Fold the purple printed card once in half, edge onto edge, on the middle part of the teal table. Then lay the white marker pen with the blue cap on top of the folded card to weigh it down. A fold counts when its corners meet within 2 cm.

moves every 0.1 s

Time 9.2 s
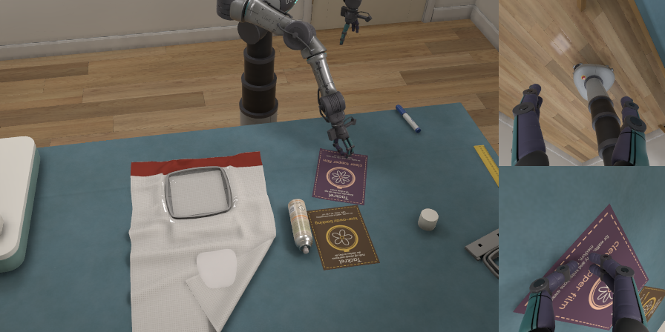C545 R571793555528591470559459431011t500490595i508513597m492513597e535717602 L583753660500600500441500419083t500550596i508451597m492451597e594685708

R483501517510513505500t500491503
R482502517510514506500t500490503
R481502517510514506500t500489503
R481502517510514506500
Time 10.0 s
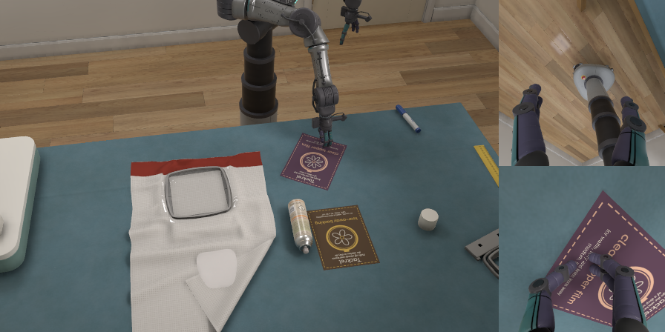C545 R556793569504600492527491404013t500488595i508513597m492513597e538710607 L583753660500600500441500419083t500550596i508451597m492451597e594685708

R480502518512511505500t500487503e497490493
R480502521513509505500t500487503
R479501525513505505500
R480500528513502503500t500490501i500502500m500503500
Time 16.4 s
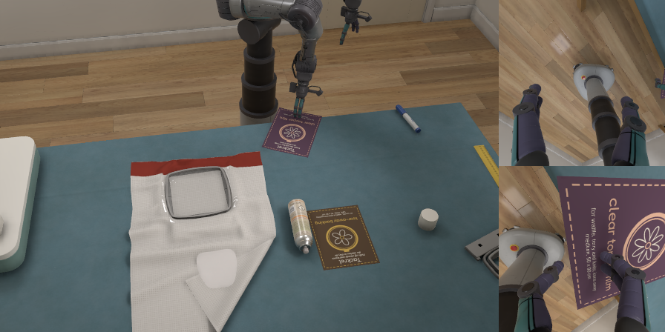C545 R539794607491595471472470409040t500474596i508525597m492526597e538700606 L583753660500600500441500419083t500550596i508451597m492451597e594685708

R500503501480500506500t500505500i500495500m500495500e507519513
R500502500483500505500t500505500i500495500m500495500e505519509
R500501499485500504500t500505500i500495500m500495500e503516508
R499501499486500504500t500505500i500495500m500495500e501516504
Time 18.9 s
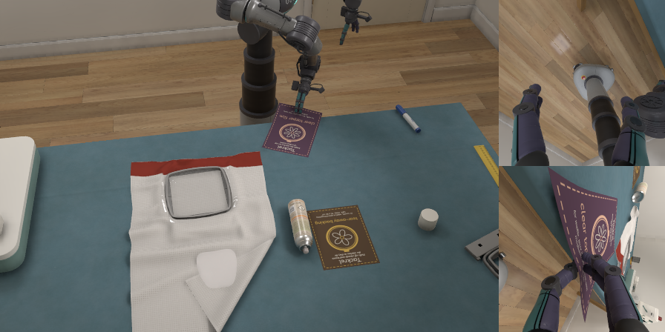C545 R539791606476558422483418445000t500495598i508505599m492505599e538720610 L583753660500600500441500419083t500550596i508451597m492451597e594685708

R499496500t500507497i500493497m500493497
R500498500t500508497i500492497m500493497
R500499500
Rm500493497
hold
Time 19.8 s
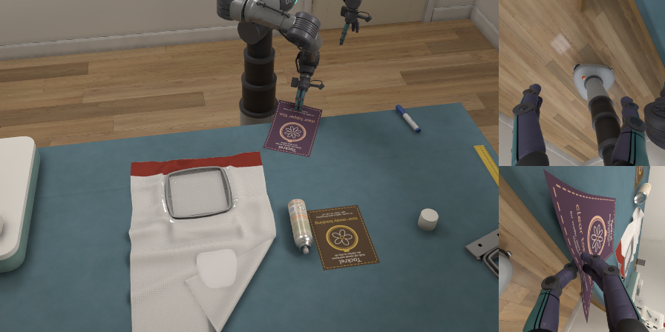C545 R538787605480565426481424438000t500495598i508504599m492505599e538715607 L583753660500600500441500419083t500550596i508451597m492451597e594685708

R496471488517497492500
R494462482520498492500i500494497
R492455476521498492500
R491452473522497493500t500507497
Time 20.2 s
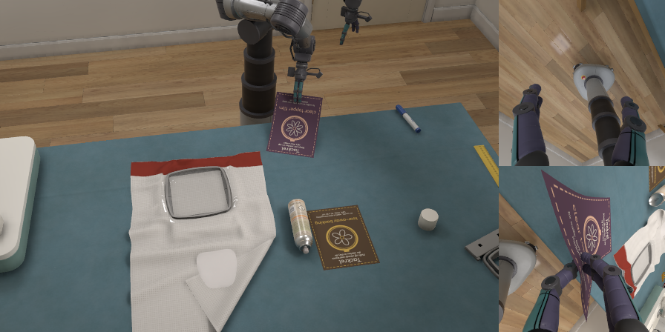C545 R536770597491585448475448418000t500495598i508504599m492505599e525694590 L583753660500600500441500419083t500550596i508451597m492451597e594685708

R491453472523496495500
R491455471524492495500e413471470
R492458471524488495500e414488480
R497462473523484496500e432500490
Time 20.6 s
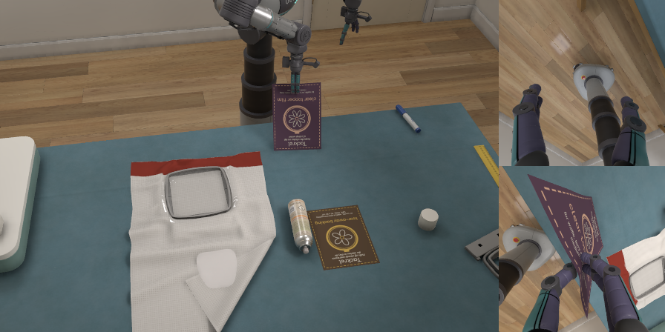C545 R533752585503598481485482403000t500494598i508504599m492504599e491681577 L583753660500600500441500419083t500550596i508451597m492451597e594685708

R503467476522482498500e457508495
R508475479521481500500m500494498
R511483482522482501500
R510492485524487501500
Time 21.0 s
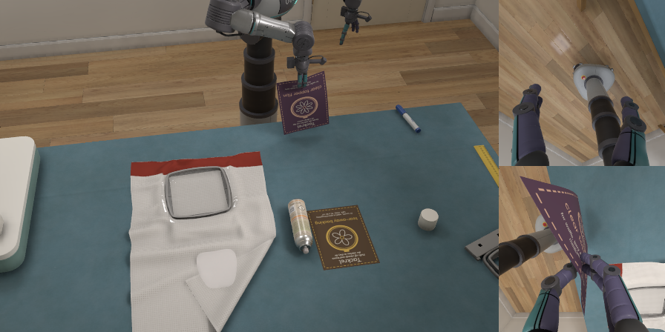C545 R536742577505599515509514401000t500494598i508503598m492504599e480684576 L583753660500600500441500419083t500550596i508451597m492451597e594685708

R507500488526492502500
R505505489526495504500
R504508489523497504500
R503513489515498502500
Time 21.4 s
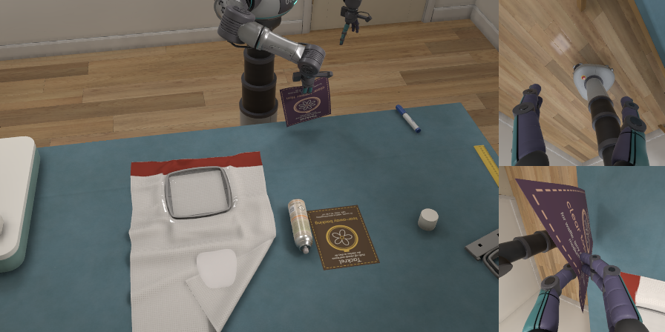C545 R538745573499588548514548413000t500494598i508503598m492504599e489691574 L583753660500600500441500419083t500550596i508451597m492451597e594685708

R502517488
R503517486497500499500
R503515484490500498500
R503512481482500497500
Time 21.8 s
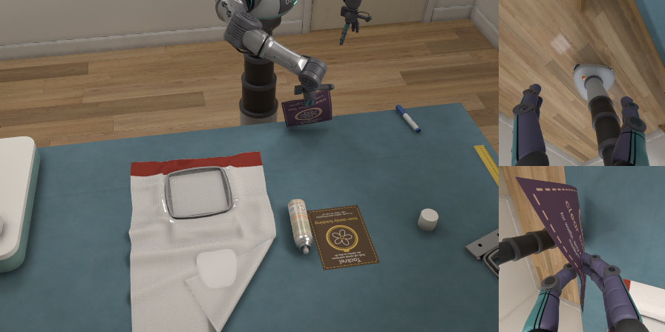C545 R539752566500591542515541410000t500494598i508503598m492504599e493695573 L583753660500600500441500419083t500550596i508451597m492451597e594685708

R504508479476500496500
R503506482473500495500
R502506488472500495500
R501505493471500495500
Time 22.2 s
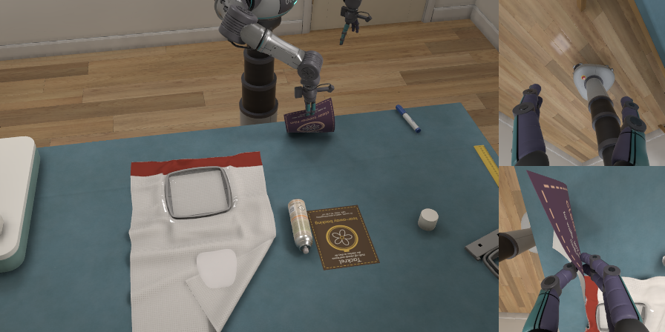C545 R540755559505600508517507402000t500494598i508503598m492504599e490691574 L583753660500600500441500419083t500550596i508451597m492451597e594685708

R500505496471500495500
R500506498472500495500
R500506500472500495500
R499507503472500495500
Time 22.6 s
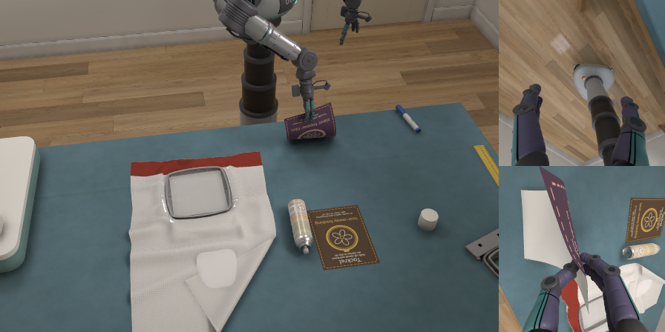C545 R540757558512592462516461409000t500494598i508503598m492504599e490685576 L583753660500600500441500419083t500550596i508451597m492451597e594685708

R499508505473500495500
R500508506475500495500
R500507506479500495500e516513499
R499508508485500496500
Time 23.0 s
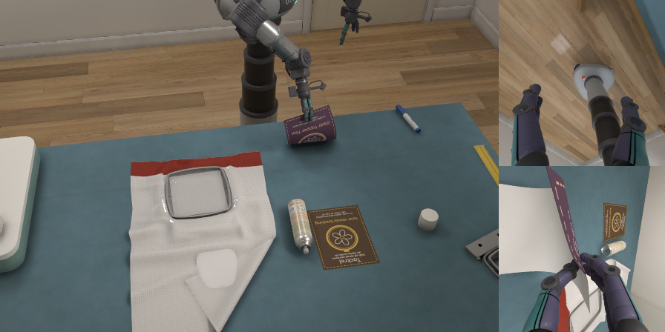C545 R540760560517575436513434426000t500494598i508503598m492504599e497687576 L583753660500600500441500419083t500550596i508451597m492451597e594685708

R499509509491500497500
R499506506
hold
hold
hold
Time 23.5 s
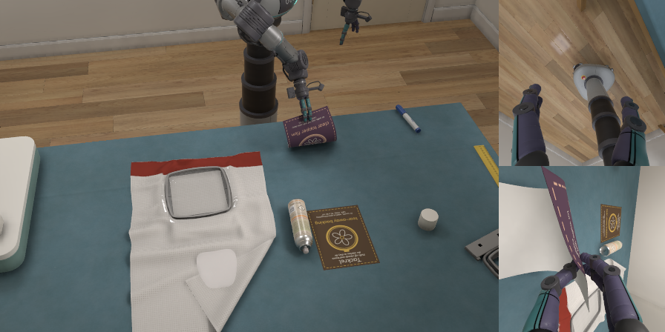C545 R540763562519570431512428431000t500494598i508503598m492504599e500690576 L583753660500600500441500419083t500550596i508451597m492451597e594685708

R502502504498504501500
R505506510495507503500
R508510515492511504500
R509513519490515505500
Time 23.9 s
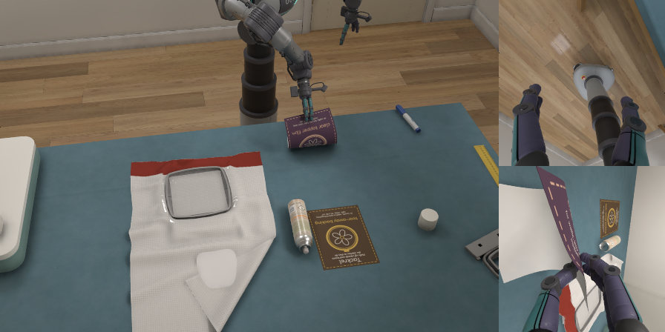C545 R542765565510565425508424435000t500494598i508503598m492504599e510693579 L583753660500600500441500419083t500550596i508451597m492451597e594685708

R510515522489516506500
R510517522490515505500
R507521519491512503500
R503525515493507502500
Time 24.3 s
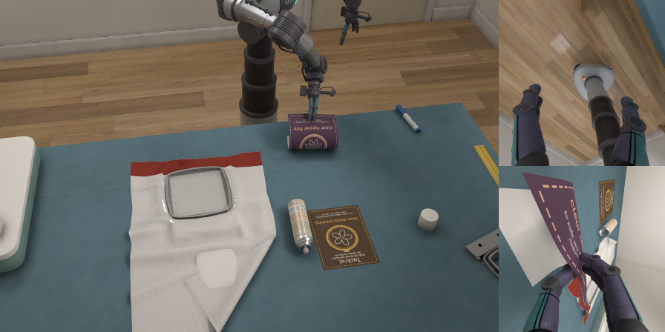C545 R545773574488553416501416447000t500494598i508503598m492504599e525705588 L583753660500600500441500419083t500550596i508451597m492451597e594685708

R501527510
R500528505
R500527501504500500500
R500524499509500500500
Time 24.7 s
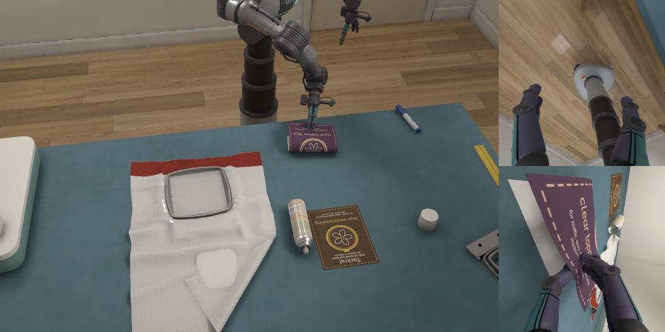C545 R546784577486552416501415447000t500494598i508504598m492504599e528716593 L583753660500600500441500419083t500550596i508451597m492451597e594685708

R500520497513500500500
R500516496514500500500
R500511497512500500500
R500506498510500500500
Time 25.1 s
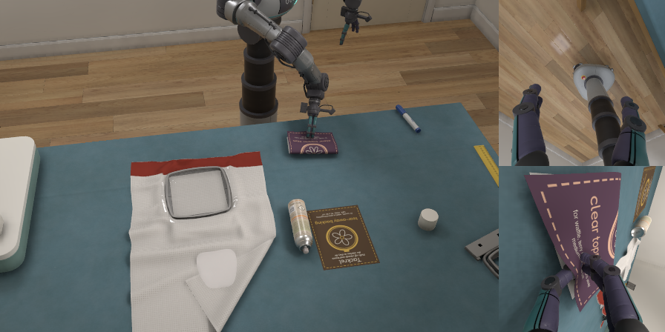C545 R546792576485567427500426433000t500494598i508504598m492504599e525717590 L583753660500600500441500419083t500550596i508451597m492451597e594685708

R500502499509500498500t500505497i500497498m500496497
R500499500508500495500
R500498501510500493500t500500498i500501499m500500498
R500497501512501493500t500503498i500498499m500498498
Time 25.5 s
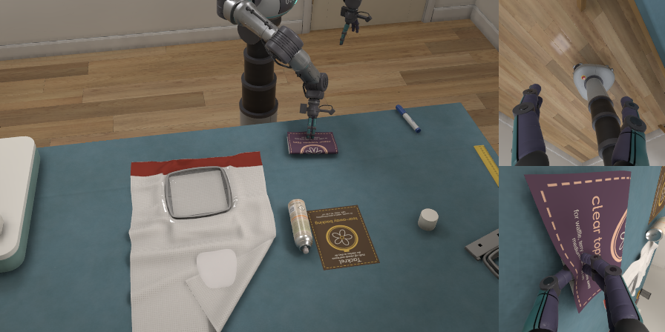C545 R546792576489575435497434425000t500494598i508504598m492505598e522714586 L583753660500600500441500419083t500550596i508451597m492451597e594685708

R499498501514501494500t500499498i500502499m500501499
R500498501515500496500t500501498i500501499m500500499
R500499501516500497500t500497498i500505499m500503499
R500500501516500498500t500499499i500503499m500502499
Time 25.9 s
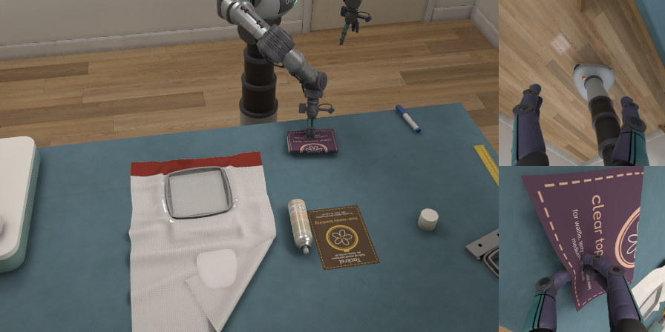C545 R546792576495589455491455411001t500493596i508505596m492506597e515711581 L583753660500600500441500419083t500550596i508451597m492451597e594685708

R500500501516500499500t500495499i500507499m500506499e485500491
R500500501516500499500t500496500i500504501
R500500501518500498500t500492500i500505501m500508500
R500500501520500498500t500491500i500507501m500511500
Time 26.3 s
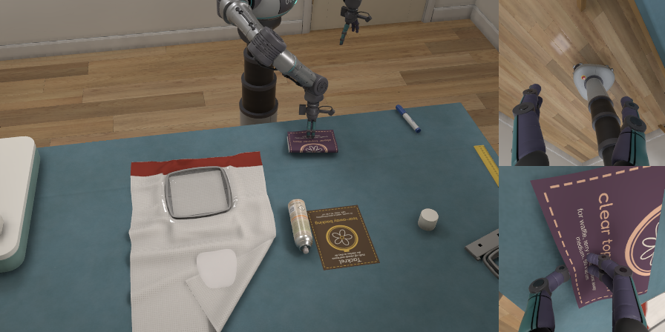C545 R546792577498598478491478403012t500488595i508511596m492512596e509711577 L583753660500600500441500419083t500550596i508451597m492451597e594685708

R499499500523500498500t500492500i500508500
R499498498525500498500t500495501i500508500m500505501
R500498497523500498500t500498501i500506500m500501501
R500499497519500498500i500502500
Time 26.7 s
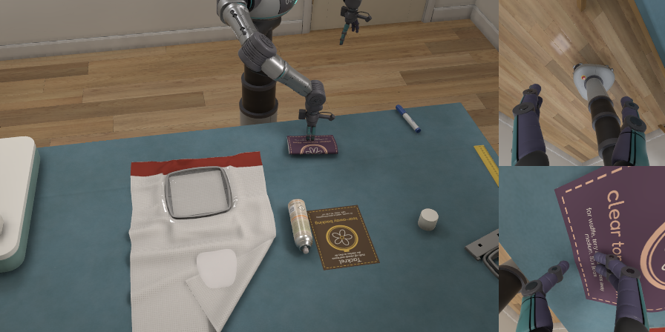C545 R546792577500600508490508401028t500480596i508519597m492520596e503714575 L583753660500600500441500419083t500550596i508451597m492451597e594685708

R500499498514500499500
R499500498509500499500t500502500i500499500m500499500
R500500497505499499500t500504500i500496500m500496500
R499500497504499499500t500502500i500499500m500499500
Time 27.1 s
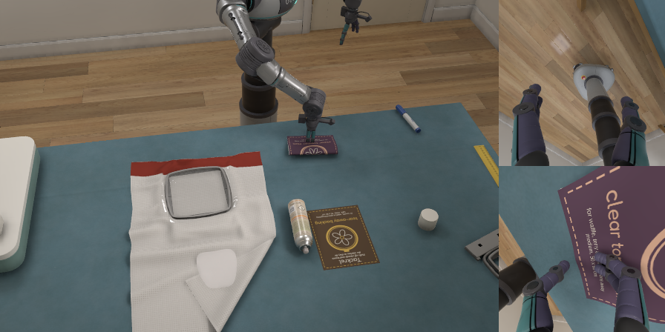C545 R546791576503596527490527404025t500481596i508518597m492518597e501717575 L583753660500600500441500419083t500550596i508451597m492451597e594685708

R500500497503500500500t500501500m500499500
R499501497503500500500t500504500i500497500m500497500
R499501497503500500500t500505500i500496500m500495500
R500500497503500500500t500505500i500496500
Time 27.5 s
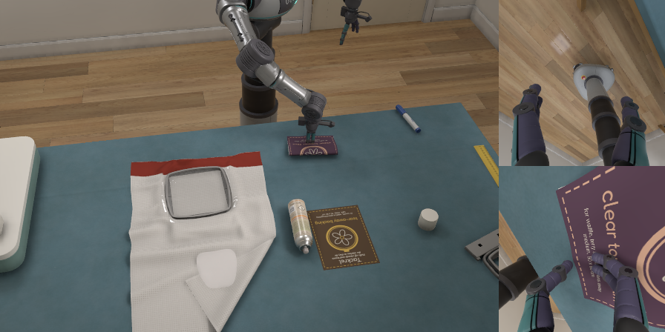C545 R546792575503595532491532406018t500485596i508515596m492515597e501719576 L583753660500600500441500419083t500550596i508451597m492451597e594685708

R500500497503500500500t500505500i500496500m500495500
R499501497503500499500t500505500i500496500m500495500
Ri500496501
R500500499501500500500t500501500i500500501m500499500
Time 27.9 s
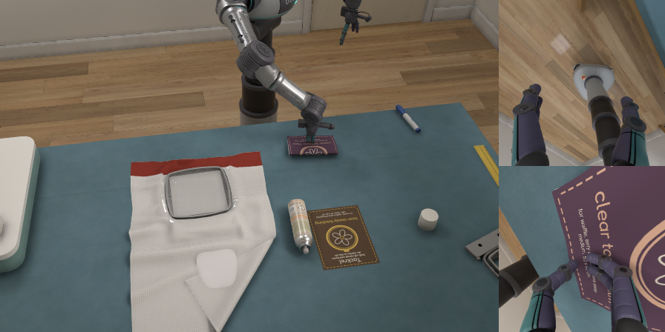C545 R546792574504593535491536407008t500491596i508510596m492510597e502720576 L583753660500600500441500419083t500550596i508451597m492451597e594685708

Rt500502499i500499500m500499500
Rt500501500i500498500m500499500
R500500501499500500500
R500500501495500500500t500499500i500498500
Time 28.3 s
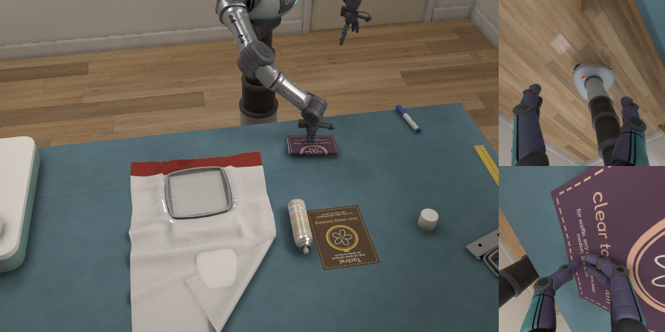C545 R546792574503593535491536407005t500492596i508508597m492509597e502720576 L583753660500600500441500419083t500550596i508451597m492451597e594685708

R500500501491500501500
R500500501484500502500
R500500502479500502500
R500501503475500502500i500501500
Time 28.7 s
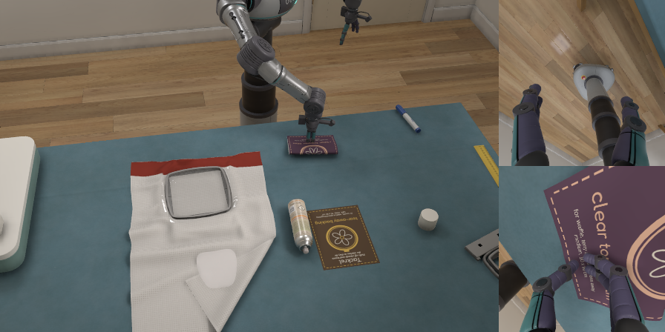C545 R546792574501598518490519402005t500491596i508507597m492508597e502715575 L583753660500600500441500419083t500550596i508451597m492451597e594685708

R500501503472500503500t500499500i500502500m500502500
R500500502471500503500
R500499502471500502500t500498500i500503500m500502500e522493510
R500499502473501502500t500497500i500504500m500503500
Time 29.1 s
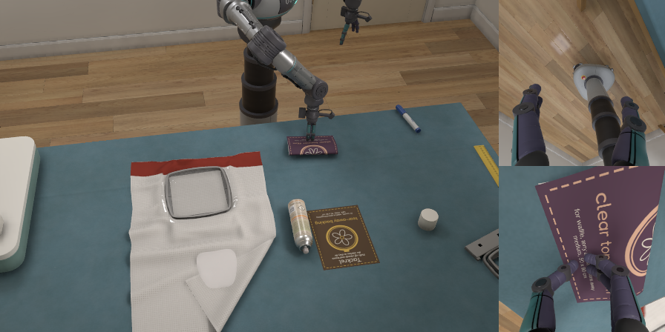C545 R546793574497598478491478403007t500490596i508508596m492509597e511710578 L583753660500600500441500419083t500550596i508451597m492451597e594685708

R500498501476501501500m500502500
R501498500482500501500t500495500i500504500m500504500
R501498499488500501500m500502500
R500498498494500500500t500493500i500505500m500505500
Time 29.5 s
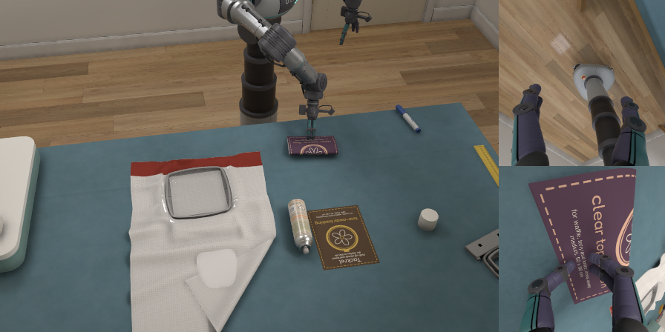C545 R546791574495585448492448415015t500486595i508513596m492513597e518711582 L583753660500600500441500419083t500550596i508451597m492451597e594685708

R499499498498500500500i500502500m500502500
R499499498t500492500i500505500m500505500
R499498497t500495501i500503500m500503500
R500498497t500492501i500506500m500506500
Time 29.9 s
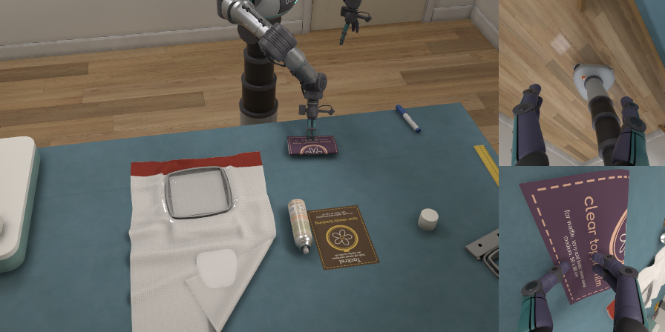C545 R546791573495584446492446416024t500481595i508516596m492516597e517710582 L583753660500600500441500419083t500550596i508451597m492451597e594685708

R500498498501500500500t500494501i500503500m500503500
R500499497502500500500t500491500i500506500m500506500
R499499497502500500500t500494500i500503500m500503500
R499499497503500499500t500491500i500505500m500505500
